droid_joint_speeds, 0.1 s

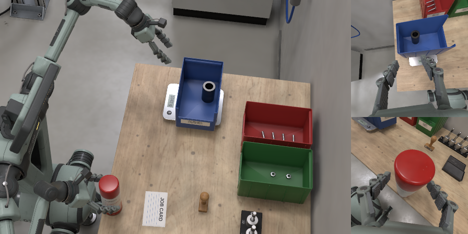R joints 69 69 -19 141 -86 90 38, 430 -185 104, 65 38 -66, 50 -87 0, 100. L joints 149 59 -106 97 -79 96 40, 540 331 229, 55 5 -84, 9 -100 0, 64. Torso joints 228. Camera 711 -957 1747, -6 56 -83, 99 13 2

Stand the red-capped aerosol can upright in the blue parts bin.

[-0.05, -0.04, -0.07, 0.01, -0.12, -0.03, 0.01, 0.14, 0.00, 0.00, 0.00, 0.00, 0.00, 0.00, 0.00, 0.45, 0.000]
